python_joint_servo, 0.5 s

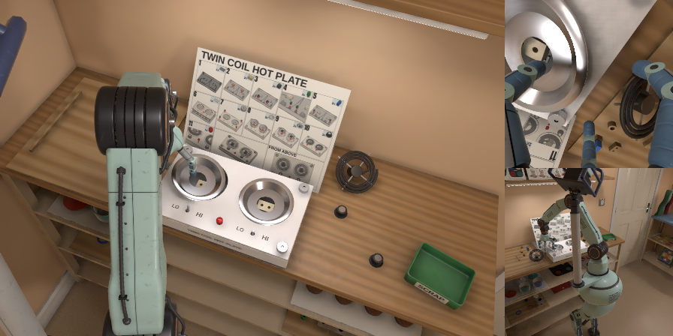R joints -25 24 104 -7 47 -60, 429 194 75, 0 -4 -100, 0 100 -4, 114, tips 0 -65 147, 56 33 147, -57 33 147. Torso joints 275. Base. Camera -177 -218 1030, 57 17 -80, 35 -94 5
arm.servo_j([-0.436, 0.414, 1.807, -0.129, 0.813, -1.053])
arm.gripper.move(0.114)
arm.move_thumb(0.000, -0.065, 0.147)
arm.move_index(0.056, 0.033, 0.147)
arm.move_middle(-0.057, 0.033, 0.147)
torso.move(0.275)
base.move(0.000, 0.000, 0.000)

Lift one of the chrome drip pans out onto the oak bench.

arm.servo_j([-0.463, 0.417, 1.789, -0.239, 0.880, -0.955])
arm.gripper.move(0.077)
arm.move_thumb(0.000, -0.051, 0.147)
arm.move_index(0.036, 0.021, 0.147)
arm.move_middle(-0.038, 0.021, 0.147)
